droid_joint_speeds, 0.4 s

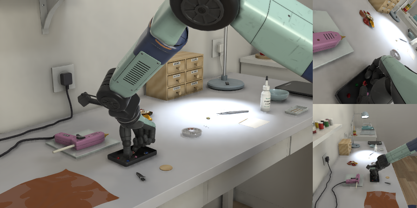R joints -97 60 -47 89 4 41 87, 347 472 -2, 0 0 -100, 94 -34 0, 9, tips 17 30 106, 18 65 108, 6 43 74, -10 40 66, -22 39 60. Camera -668 405 438, 96 0 -28, 0 -100 -2

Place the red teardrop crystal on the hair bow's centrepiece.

[0.00, 0.00, 0.00, 0.00, 0.00, 0.00, 0.00, 1.00, 0.000, 0.009, 0.000, 0.003, -0.016, 0.000, 0.000, 0.000, 0.000, 0.000, 0.000, 0.000, 0.000, 0.000, 0.000]
